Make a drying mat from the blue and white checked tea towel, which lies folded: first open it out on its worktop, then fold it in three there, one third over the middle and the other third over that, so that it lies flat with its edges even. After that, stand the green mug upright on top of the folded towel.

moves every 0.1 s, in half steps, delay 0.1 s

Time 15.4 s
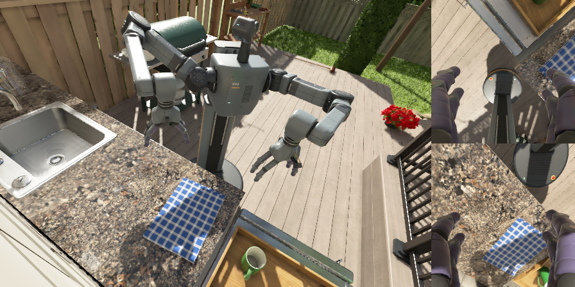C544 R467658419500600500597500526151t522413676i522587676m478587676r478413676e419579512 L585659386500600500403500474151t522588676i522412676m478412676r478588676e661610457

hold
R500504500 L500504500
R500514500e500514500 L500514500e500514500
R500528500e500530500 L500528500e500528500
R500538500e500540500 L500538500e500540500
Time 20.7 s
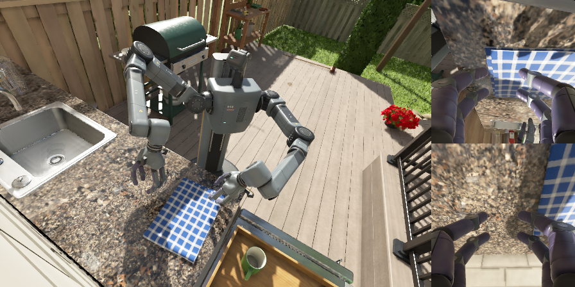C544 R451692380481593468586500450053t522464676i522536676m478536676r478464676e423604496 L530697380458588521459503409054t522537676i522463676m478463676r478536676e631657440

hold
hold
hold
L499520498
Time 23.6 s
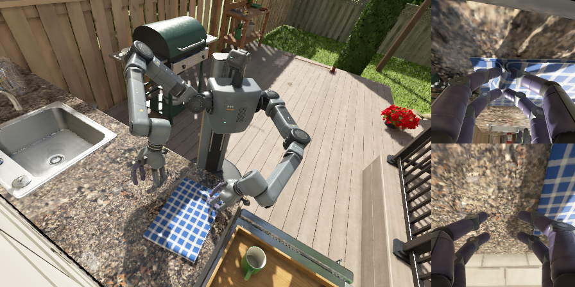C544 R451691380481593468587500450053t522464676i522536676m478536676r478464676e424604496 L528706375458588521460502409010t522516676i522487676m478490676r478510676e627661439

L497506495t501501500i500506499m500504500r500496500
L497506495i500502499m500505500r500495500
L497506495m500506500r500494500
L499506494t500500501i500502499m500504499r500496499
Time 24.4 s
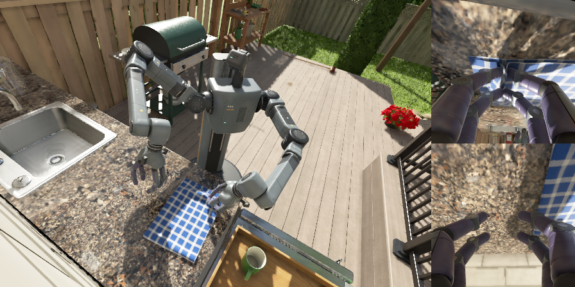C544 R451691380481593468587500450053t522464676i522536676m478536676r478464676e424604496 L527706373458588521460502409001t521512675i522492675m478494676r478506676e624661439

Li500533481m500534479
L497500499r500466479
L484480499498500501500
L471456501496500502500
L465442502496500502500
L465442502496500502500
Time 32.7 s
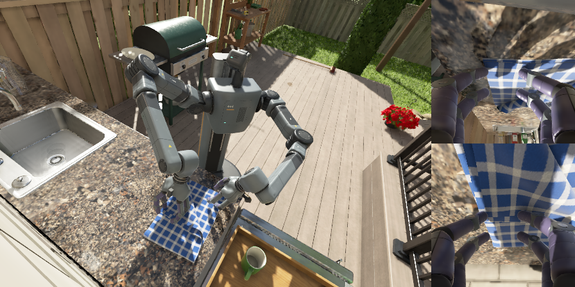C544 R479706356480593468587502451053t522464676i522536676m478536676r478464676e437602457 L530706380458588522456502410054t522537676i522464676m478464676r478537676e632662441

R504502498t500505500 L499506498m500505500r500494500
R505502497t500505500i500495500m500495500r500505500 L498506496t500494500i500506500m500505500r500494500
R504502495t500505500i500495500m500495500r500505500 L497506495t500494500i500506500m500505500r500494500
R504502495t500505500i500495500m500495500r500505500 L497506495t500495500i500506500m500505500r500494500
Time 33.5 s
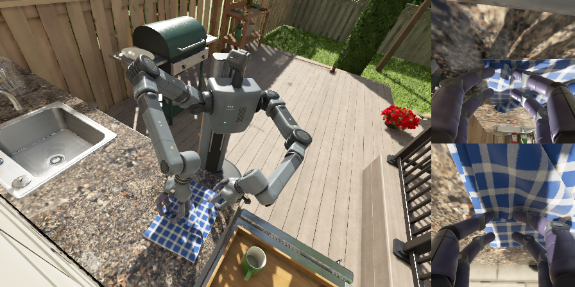C544 R481706355480593469587502451033t522476676i522528676m478525676r478475676e438602455 L530706378458588522456502410031t521526676i522476676m478475676r478523676e630662440

R505502497t500505500i500496500m500495500r500505500 L498504496t501495500i500506500m500505500r500494500
R505502497t500505500i500496501m500495500r500505500 L498506496t500495500i500506500m500505500r500494500
R507500496t500505500i500496501m500495500r500505500 L497506495502500499500t500495500i500506500m500505500r500494500
R507500496t500505500i500496500m500495500r500505500 L497506495t500495500i500506500m500505500r500494500
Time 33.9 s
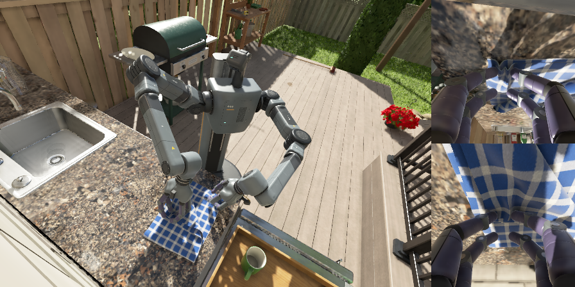C544 R482706354480593469587502451021t522482676i522523676m478519676r478481676e439602454 L529706377458588522456502410019t522520676i522482677m478481676r478516676e628662440

R504502495t500505500i500495500m500495500r500505500 L497506495t500495500i500506500m500505500r500494500
R504502495t500505500i500495500m500495500r500505500 L497506495t500495500i500506499m500505500r500494499
R505502497t500505500i500496500m500494500r500506500 L497506495t501495500i500506499m500505500r500494499
R505502497t500505500i500495500m500494500r500506500 L495506496t501495500i500506500m500505500r500494500
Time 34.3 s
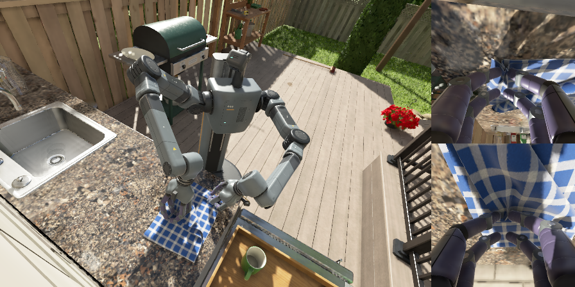C544 R483706354480593469587503451010t522488676i522517676m478513676r478487676e440601453 L529706376459588522456502410007t521515676i522488676m478487676r478509676e626661439

R504502495t500505500m500494500r500506500 L495506496t501495500m500505500r500495500
R504502495t500505500i500495500m500494500r500506500 L497506495t500494500i500502499m500506500r500495500
R506502495t500501499i500495500m500494499r500506499 L496506493t500496499m500507499
R506502495t500501499i500494500m500493499r500507499 L496508493t500499499m500508499
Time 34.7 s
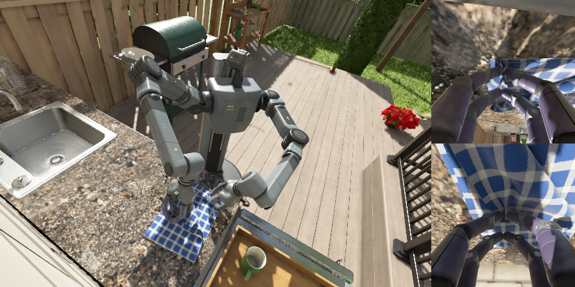C544 R484706353480593469587503451005t522491677i522515677m478508677r478492677e442601452 L528706375459588523456503410005t522510677i522486678m478490678r478506677e624661439

Ri500493499 Lt500494498i500510496m500509496r500491496
Ri500492499 L499506498t500485494i500523490m500521489r500478489
Ri500492499 Lt500477489i500534482m500532481r500467480
Rt500505498i500491496m500489495r500511495 Lt501476486i500538478m500536477r500463476
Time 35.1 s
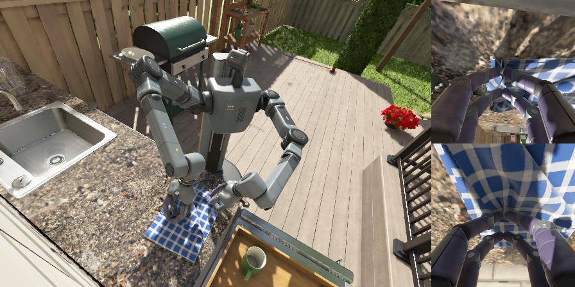C544 R485706353480593469587503451002t522490677i522512678m478508678r478492678e442601452 L528706375459588523456503410002t522508676i522488677m478492677r478505677e624661439

Rt500514493i500479489m500476487r500524487 Li500537479m500535478
Rt500523488i500468481m500464479r500536479 Lr500464477
Rt500525486i500464478m500461475r500539475
hold
Rt500524487
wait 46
L500506500t500477488i500536480m500534479r500465478
L502506504t500488492i500524487m500522486r500478486
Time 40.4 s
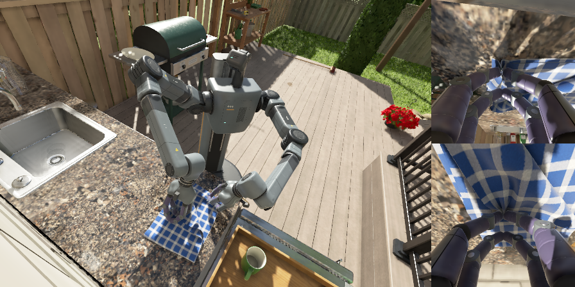C544 R485706353480593469587502451000t522492676i522510677m478506677r478494677e442601452 L528706374459588523456503410001t522508676i522488676m478492677r478505677e624661439

L503506505t500508498i500500496m500497496r500505496
L503506505t501521500i500482499m500479499r500523499
L503504505t501523502i500478501m500477501r500526501
L503502505t501521502i500481502
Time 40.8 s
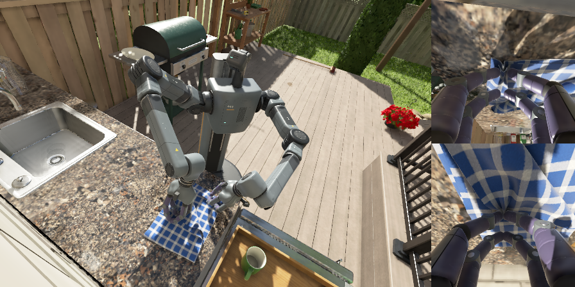C544 R485706353480593469587503451000t522492676i522510677m478506677r478494677e442601452 L528707376459588523456502410021t522520674i522480674m478481674r478517675e625661439

L503504505t500515502i500493501
L502504504t500511501
L502504504
L501504506t500504501
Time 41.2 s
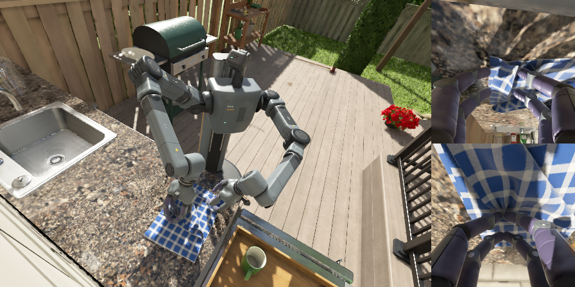C544 R485706353480593469587503451000t522492676i522510677m478506677r478494677e442601452 L529706377459588522456502410050t522537675i522468676m478469676r478531676e627662440

L501504506t501501501
L503504505t501499501
L503506505t500497501
L504506507t500495500
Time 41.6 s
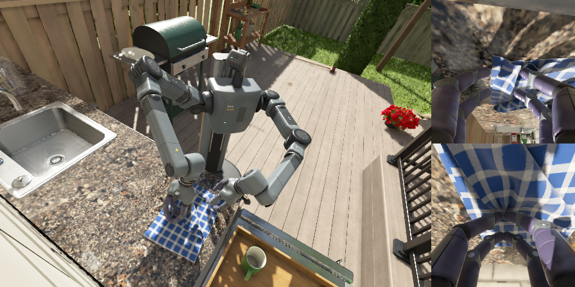C544 R485706353480593469587502451000t522492676i522510677m478506677r478494677e442601452 L529706378459588522456502410052t522539676i522468676m478469676r478532676e629662440

L502506508t500494500
L501506506t501494500
L502506504t501495500
hold
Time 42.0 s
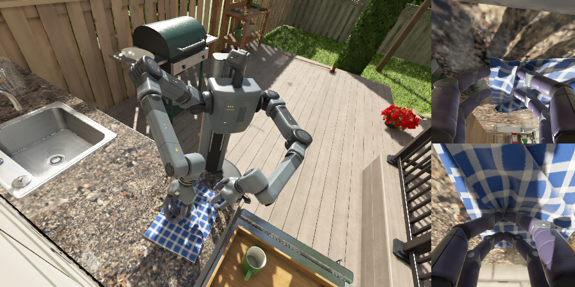C544 R485706353480593469587502451000t522492676i522510677m478506677r478494677e442601452 L530706379459588522456501410046t522533676i522468676m478469676r478532676e630662440

L501506502t500497499
hold
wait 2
L500498500
L500492500t500496500i500504500m500504500r500496500
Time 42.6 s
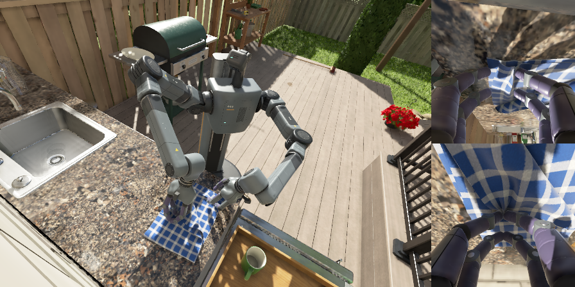C544 R485706353480593469587502451000t522492676i522510677m478506677r478494677e442601452 L530706379459588522456502410043t522530675i522468676m478469676r478532676e630662440

L497492499i500505500r500495500
L496494497t500496500i500505500m500504500r500495500
L498498496t500496500i500505500m500504500r500495500
L498500496t500496500i500505500m500504500r500495500
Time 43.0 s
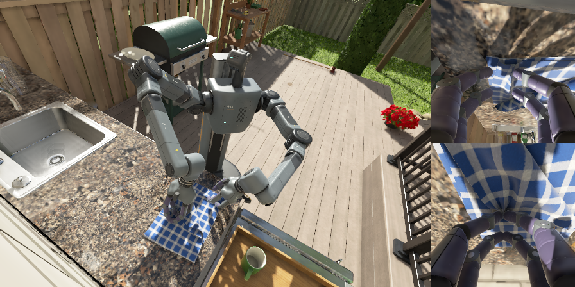C544 R485706353480593469587503451000t522492676i522510677m478506677r478494677e442601452 L530705379459588523456503410033t522526675i522473676m478473676r478527676e629661440

L497500495t500496500i500505500m500504500r500495500
L497500495t500496500i500505500m500504500r500495500
L498500496t500496500i500505500m500504500r500495500
L498500496t500496500i500505500m500504500r500495500
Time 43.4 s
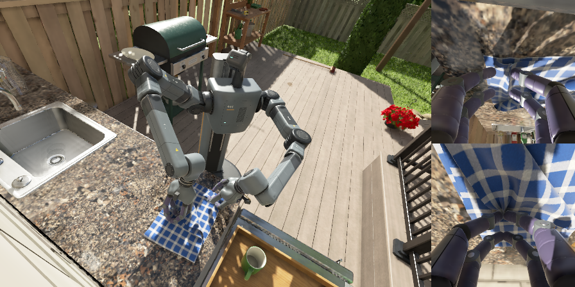C544 R485706353480593469587503451000t522492676i522510677m478506677r478494677e442601452 L529705378459588523456503410023t522521675i522479676m478477676r478521676e628661440

L497500495t500496500i500505500m500504500r500495500
L497500495t500496500i500505500m500504500r500495500
L498500496t500496500i500505500m500504500r500495500
L498500496t500496500i500505500m500504500r500495500
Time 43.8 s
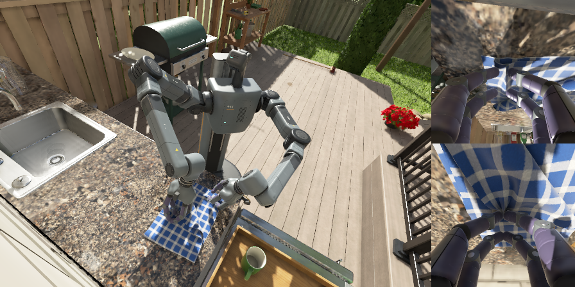C544 R485706353480593469587503451000t522492676i522510677m478506677r478494677e442601452 L529705377459588523456503410011t522515675i522485676m478482676r478515676e627661439

L497500495t500496500i500505500m500504500r500495500
L497500495t500496500i500505500m500504500r500495500
L497500495t500496500i500505500m500504500r500494500
Lt500496500i500506500m500505500r500494500
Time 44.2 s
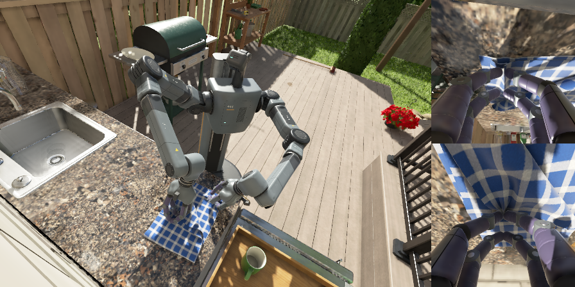C544 R485706353480593469587503451000t522492676i522510676m478506677r478494677e442601452 L528705376459588523456503410001t522510676i522490676m478487676r478509676e625661439

L499500498t500495500i500507499m500505500r500494500
Lt500496500i500508499m500505500
Lt500498499i500503498m500506499
Lm500507499
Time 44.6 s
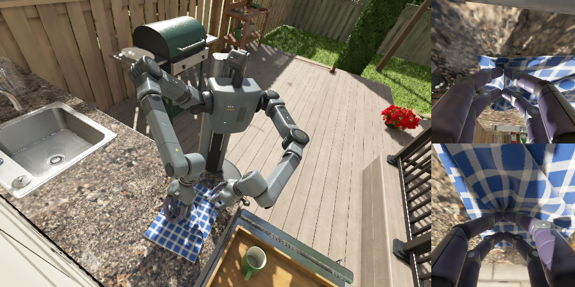C544 R485706353480593469587503451000t522492676i522510676m478506677r478494677e442601452 L528705376459588523456503410000t522511678i522491678m478490677r478506678e625661439

Lm500508499
Lt500500499i500499498m500500499r500504498
Lt500509499i500490498m500491498r500512498
L501500502t500519498i500480498m500483498r500518498
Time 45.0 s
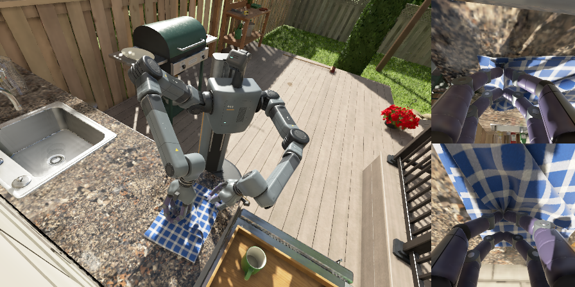C544 R485706353480593469587503451000t522492676i522510676m478506677r478494677e442601452 L528705376459588523456503410002t522511676i522490676m478491677r478509677e625661439

Lt500515500i500484500
L501498502t500507500i500492501
L502498504498500501500r500504500
Lt500499500
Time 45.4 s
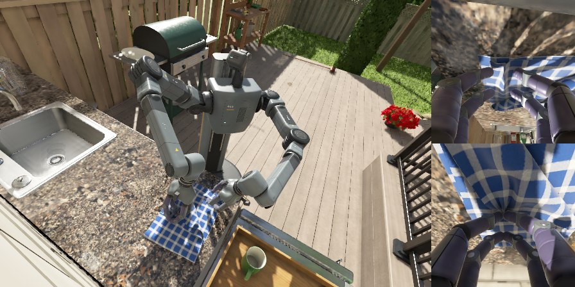C544 R485706353480593469587503451000t522492676i522510676m478506677r478494677e442601452 L528705376459588523456502410035t522527676i522473676m478475676r478525676e626661439

L501500502
L501500502
L501500502
L502500504
L501504502
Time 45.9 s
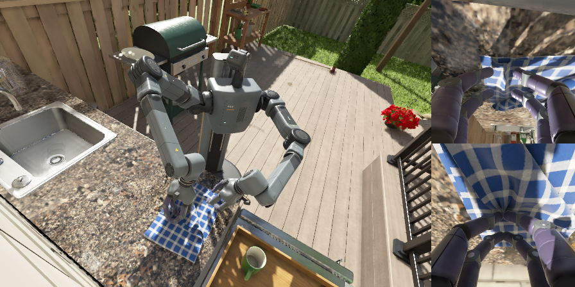C544 R485706353480593469587503451000t522492676i522510676m478506677r478494677e442601452 L529705376458588522456502410034t522526676i522473676m478474676r478526676e627661439

L500510500
L500510500
L500508500
hold
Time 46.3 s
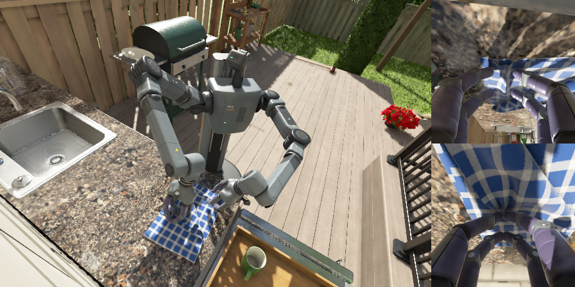C544 R485706353480593469587503451000t522492676i522510676m478506677r478494677e442601452 L529706377458588522456502410033t522526676i522473676m478474676r478526676e628662440

hold
hold
L500504500500500500500
Lt500497500i500505500m500504500r500496500
L499502498t500496500r500495500
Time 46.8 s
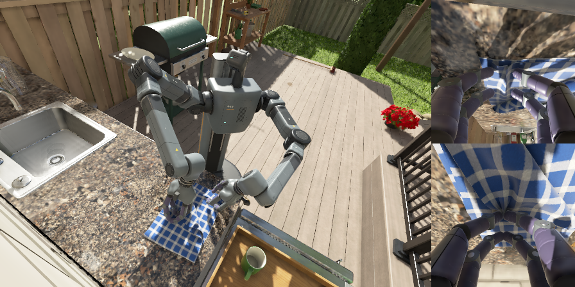C544 R485706353480593469587502451000t522492676i522510676m478506677r478494677e442601452 L529707377458588522456501410033t522526676i522474676m478474676r478526676e628662440

L497502495t500496500i500506500m500504500r500495500
L496502493t500496500i500506500m500504500r500495500
L497502495t500496500i500506500m500504500r500495500
L497502495t500496500i500506499m500504500r500495500
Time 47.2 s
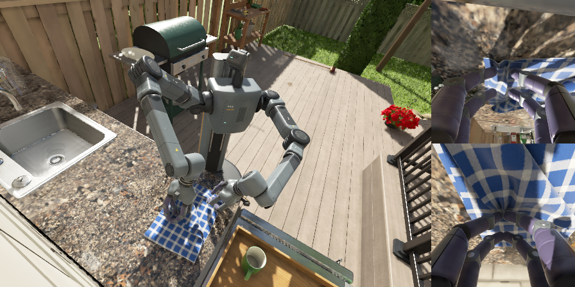C544 R485706353480593469587502451000t522492676i522510676m478506677r478494677e442601452 L528706376458588522456501410021t522520676i522480676m478480676r478520676e627662439

L496502493t500496500i500506499m500504500r500495500
L496502493t500496500i500505500m500504500r500495500
L497502495t500496500i500504500m500504500r500495500
L497502495t500496500i500504500m500504500r500495500
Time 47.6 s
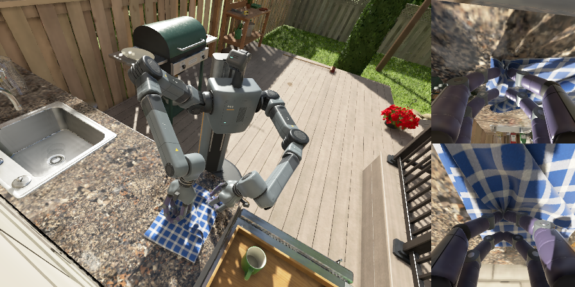C544 R485706353480593469587502451000t522492676i522510676m478506677r478494677e442601452 L528707375458588522456501410010t522515675i522486676m478484676r478514676e625661439

L497502495t500496500i500505500m500505500r500495500
L497502495t500496500i500505500m500505500r500495500
L497502495t500496500i500506500m500505500r500495500
Lt500495500i500507499m500505500r500495500
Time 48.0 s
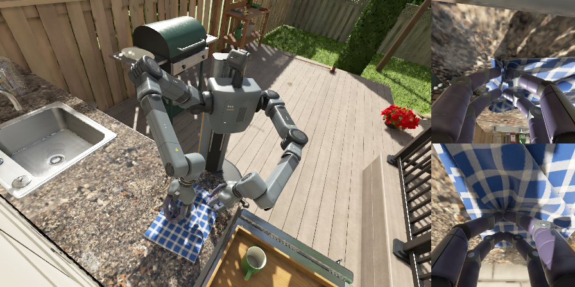C544 R485706353480593469587502451000t522492676i522510676m478506677r478494677e442601452 L527706374459588522456502410005t522512676i522488677m478490676r478508676e624661439

Lt500494500i500503499m500505500r500494500
Lt500498499m500506499
Lm500508499
L499504498t501488495i500517493m500515493r500484492
Lt501479491i500529486m500527485r500472484
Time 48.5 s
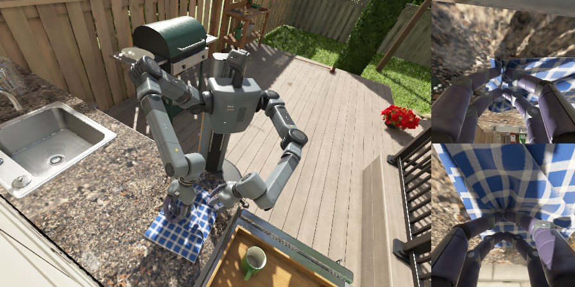C544 R485706353480593469587503451000t522492676i522510676m478506677r478494677e442601452 L527706373459588522456502410004t522511677i522487677m478492678r478507678e623661439

Lt500473486i500539478m500536477r500462476
Lr500463476
hold
Li500538478
Lr500464477
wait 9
L499498498
L499492498
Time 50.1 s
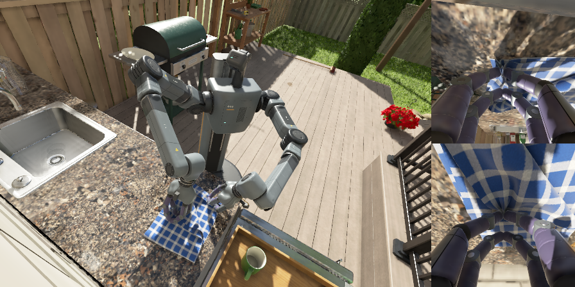C544 R485706353480593469587502451000t522492676i522510676m478506677r478494677e442601452 L527706373459588522456502410001t522508676i522488677m478493677r478505677e623661439

L499488498
L500486500t500480490i500531484m500528484r500471483
Lt500486494i500523490m500519490r500479489
Lt500487494i500521491m500517491r500481490
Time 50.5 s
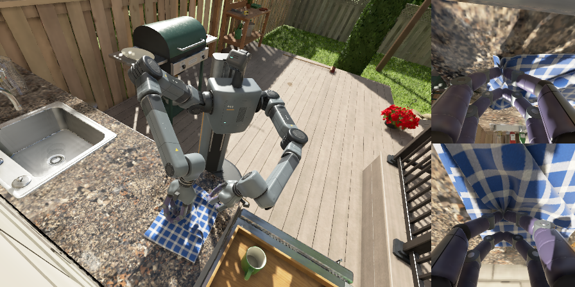C544 R485706353480593469587503451000t522492676i522510676m478506677r478494677e442601452 L527704373458588522456501410002t522509676i522488677m478492677r478505677e623660438

hold
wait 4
L500508500498500501500
L500518500496500502500
L500518500496500502500
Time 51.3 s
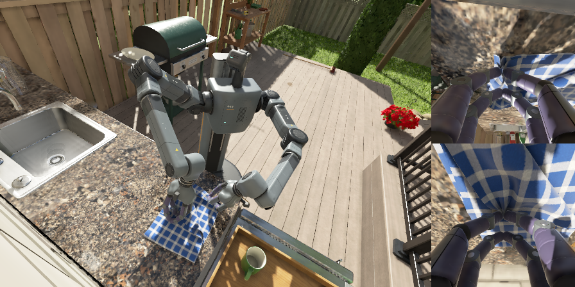C544 R485706353480593469587502451000t522492676i522510676m478506677r478494677e442601452 L527704373458588521456501410002t522509676i522488677m478492677r478505677e623660439

L501512502496500502500t500488495i500520491r500482491
L502508504t500496496i500511494m500508494r500492494
L502510504t500512499i500493498m500490498r500512498
L502508504t500522500i500481499m500477500r500524499
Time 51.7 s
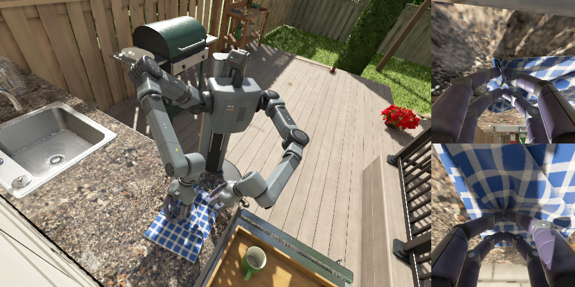C544 R485706353480593469587502451000t522492676i522510676m478506677r478494677e442601452 L527706374457588519456498410003t522510676i522488676m478491675r478506676e626662439

L503506505t500522501i500477501m500477501r500525501
L503504505t501518500i500478501
L503506505t501511500i500483501r500508500
L503506505i500486501
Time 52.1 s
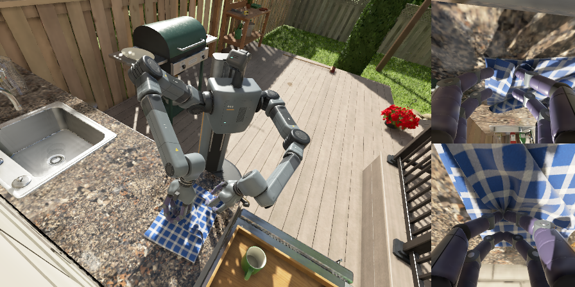C544 R485706353480593469587502451000t522492676i522510676m478506677r478494677e442601452 L528707375457588519456498410046t522535675i522470675m478468676r478531676e627662440

L504506507t500502500i500494501m500502500r500497500
L504506507t500491498i500511499m500512497r500487497
L503506505t500482496i500524495m500524493r500475493
L503506505t500476493i500534489m500531488r500469487e507498501
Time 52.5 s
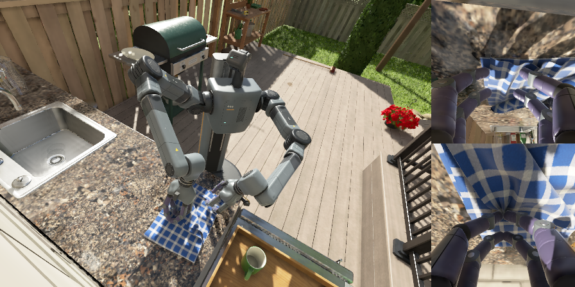C544 R485706353480593469587502451000t522492676i522510676m478506677r478494677e442601452 L528707376457588519456498410050t522536675i522467674m478471675r478528675e628662440

L503504505t500484496i500522493m500519493r500481493e511494503
Re496506497 L503500505t500495501i500505501m500504501r500496501e507498501
L503500505t500504504i500492506m500495505r500505505
L503500505t500506504i500489506m500492505r500508505
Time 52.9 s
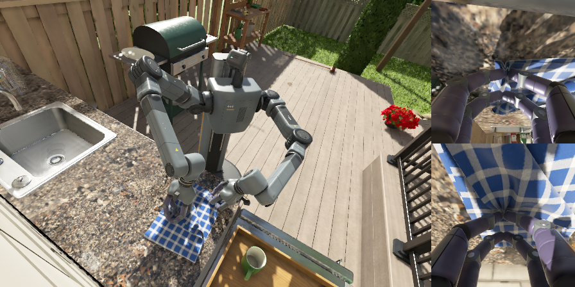C544 R485706353480593469587503451000t522492676i522510676m478506677r478494677e441602452 L529707377457588519456498410005t522517672i522492670m478491670r478508670e631662440

L503502505t500504502i500493504m500495503r500505503
L503502505t500502502r500502502
L502504504
Li500498501r500501501
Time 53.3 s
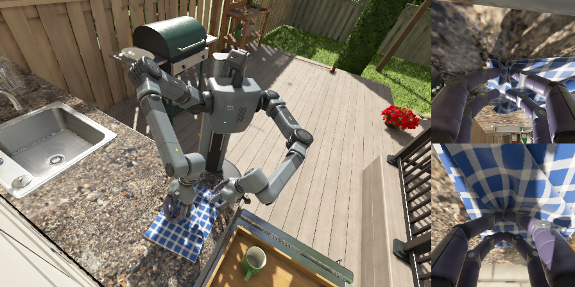C544 R485706353480593469587502451000t522492676i522510676m478506677r478494677e441602452 L530707378457588519456498410017t522521675i522485674m478485674r478513674e632661441

Lm500499501
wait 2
L500504504t500502501i500496502m500497501r500503501
L501504506t500511501i500486502m500487502r500514502
L503506505t500520501i500475502m500476501r500526501
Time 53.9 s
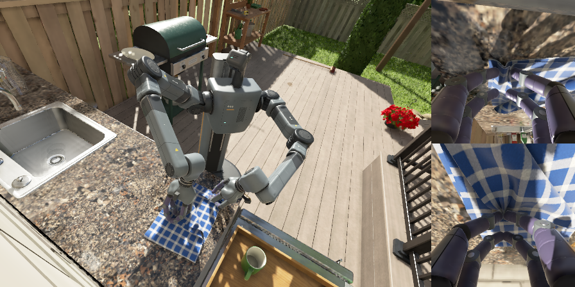C544 R485706353480593469587502451000t522492676i522510676m478506677r478494677e441602452 L530707379457588519456498410020t522522676i522483675m478482676r478516675e632661441

L503506505t500520500i500474501m500475500r500526500
L503506505t500516499i500475500
L503506505i500478500
L503506505t500502500i500482501
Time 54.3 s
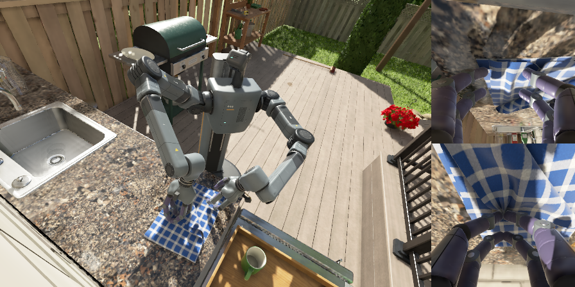C544 R485706353480593469587502451000t522492676i522510676m478506677r478494677e441602452 L530707380457588519456498410066t522546676i522461675m478457676r478543676e633661441

L503506505t500498501i500486501
L503506505t500499500i500495501m500502500r500498500
L503506505t500496499i500507500m500507499r500493499
Lt500499500i500503501m500500499r500501500
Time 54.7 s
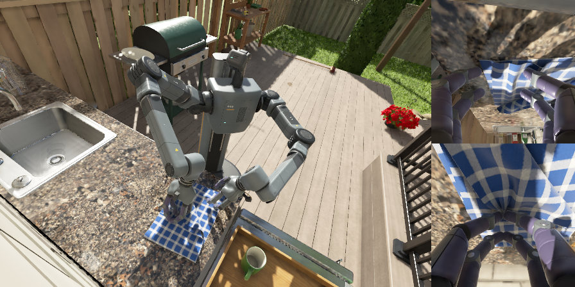C544 R485706353480593469587502451000t522492676i522510676m478506677r478494677e441602452 L531707381457588519456498410074t522545676i522452675m478456676r478543676e634662441

L501506502m500498500r500503500
hold
Li500500501
Lt500496500i500504501m500504500r500496500
L500500500t500488500i500512501m500511500r500488500
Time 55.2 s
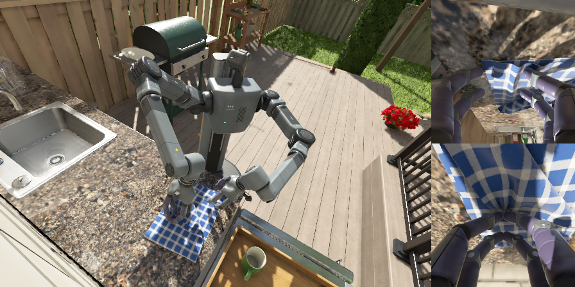C544 R485706353480593469587502451000t522491676i522510676m478506677r478494677e441602452 L531707381458588520456499410070t522544676i522455675m478456676r478544676e635662442

L500494500496500502500r500489500
L498494496t500495500i500505500m500505500r500495500
L498494496496500502500t500498500i500502500r500498500
L498498496496500502500t500495499i500506499m500506499r500494499
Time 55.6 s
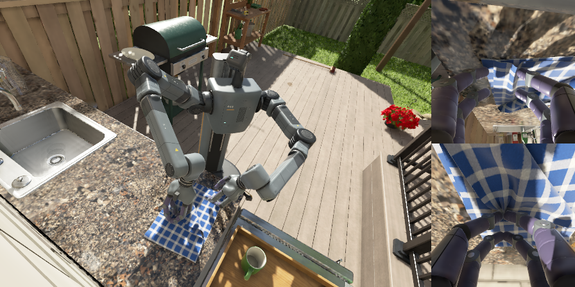C544 R485706353480593469587503451000t522491676i522510676m478506677r478494677e441602452 L531706381457588518456497410049t522534676i522465676m478466676r478534676e635661442

L498500496496500502500t500499500i500503500m500502500r500498500
Ri500465479 L498500496
L500500496498500501500
L500504496r500501500
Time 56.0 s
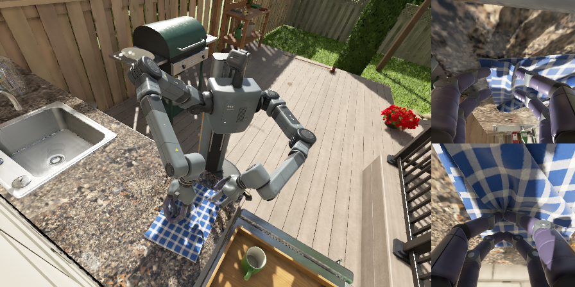C544 R485706353480593469587502451000t522491676i522510676m478506677r478494677e441602452 L531705380456588516456495410045t522532676i522468676m478468676r478531676e636661442

L498506496
L496506493
L495504489
L494502488
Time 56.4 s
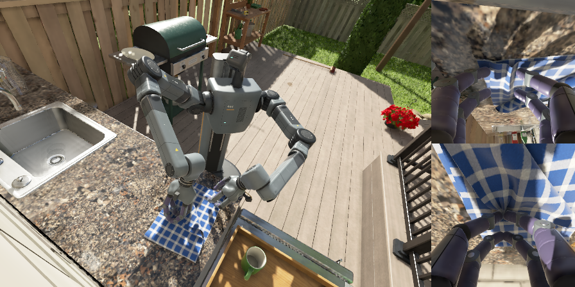C544 R485706353480593469587502451000t522491676i522510676m478506677r478494677e441602452 L530706379456588516456494410046t522532676i522467676m478468676r478532676e635662442

L493502486
L492502484
L493502486498500501500
hold
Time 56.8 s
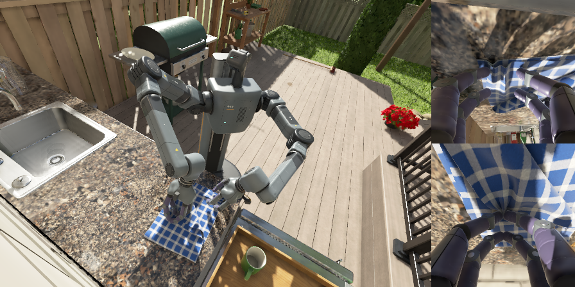C544 R485706353480593469587502451000t522491676i522510676m478506677r478494677e441602452 L529706376456588516456495410046t522532676i522467676m478468676r478532676e631661440

hold
hold
L503504505i500501500
L505504511
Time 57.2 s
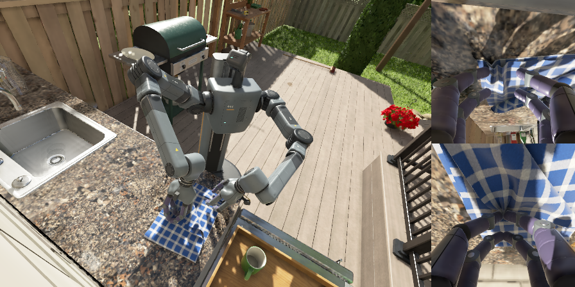C544 R485706353480593469587502451000t522491676i522510676m478506677r478494677e441602452 L528706376456588516456494410046t522532676i522467676m478468676r478532676e631661440

L507502514
L508502516
L508502516
L508502516i500497500
